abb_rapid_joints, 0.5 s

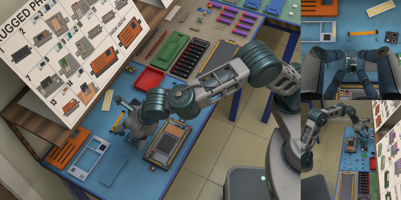R joints 72 -101 35 75 33 49 160, 629 -23 71, 40 -18 -90, -87 -38 -31, 49, tips 0 -34 158, 34 0 158, 0 34 158, -34 0 157. Torso joints 482. Base. Camera 434 551 1061, 12 -58 -81, -99 -10 -8
MoveAbsJ [71.8,-100.9,34.7,75.3,32.8,49.1,159.9], vmax, fine, tool0;
g_MoveTo 48.6;
Set_thumb [0.0,-33.9,157.7];
Set_index [33.9,0.0,157.8];
Set_middle [0.0,33.7,157.9];
Set_ring [-33.8,0.0,157.5];
Set_torso [482.1];
Set_base [0.0,0.0,0.0];

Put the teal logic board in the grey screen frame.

MoveAbsJ [70.7,-96.6,37.0,72.9,29.6,49.4,159.1], vmax, fine, tool0;
g_MoveTo 48.7;
Set_thumb [0.0,-33.4,157.7];
Set_index [34.1,0.0,157.7];
Set_middle [0.0,33.4,157.8];
Set_ring [-33.2,0.0,157.4];
